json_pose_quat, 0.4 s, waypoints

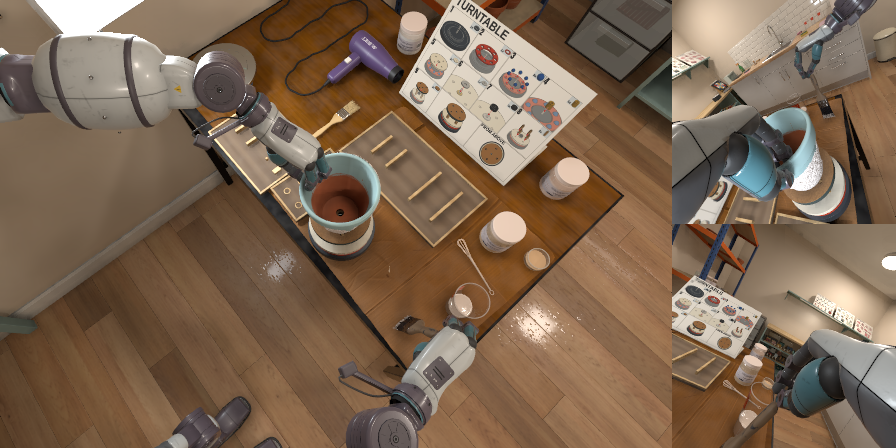R 693 -145 962, 51 2 -86, 86 -12 50, 0, tips 21 52 153, 33 66 154, 9 65 155. L 704 269 996, 6 -13 -99, -40 90 -14, 0, tips 22 -48 152, 35 -67 154, 9 -67 154. Base. Camera 513 -40 1695, 22 26 -94, 73 -68 -1
{"right": {"position": [0.693, -0.145, 0.962], "rotation": [0.167, 0.719, 0.644, 0.202], "gripper": 0.000, "thumb": [0.021, 0.052, 0.153], "index": [0.033, 0.066, 0.154], "middle": [0.009, 0.065, 0.155]}, "left": {"position": [0.704, 0.269, 0.996], "rotation": [0.016, -0.207, 0.976, -0.069], "gripper": 0.000, "thumb": [0.022, -0.048, 0.152], "index": [0.035, -0.067, 0.154], "middle": [0.009, -0.067, 0.154]}, "base": [0.000, 0.000, 0.000]}

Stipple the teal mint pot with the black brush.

{"right": {"position": [0.712, -0.096, 0.980], "rotation": [0.207, 0.705, 0.628, 0.256], "thumb": [0.023, 0.066, 0.148], "index": [0.032, 0.058, 0.152], "middle": [0.008, 0.057, 0.151]}, "left": {"position": [0.705, 0.269, 0.995], "rotation": [0.016, -0.207, 0.976, -0.068], "thumb": [0.023, -0.064, 0.146], "index": [0.033, -0.061, 0.152], "middle": [0.008, -0.058, 0.149]}}
